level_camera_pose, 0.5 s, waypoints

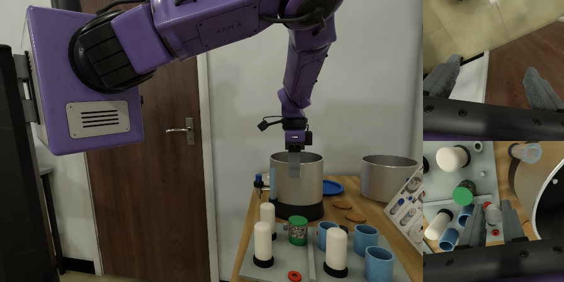R 225 218 666, 1 100 1, 28 -1 96, 26. L -344 86 1054, 0 100 0, -64 0 77, 94. Base. Camera 398, -1 17 98, 100 6 0
R556554416501600501528499596026 L414521514500600500436500577094 B500500500

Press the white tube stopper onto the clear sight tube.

R544546434500600500466500594020
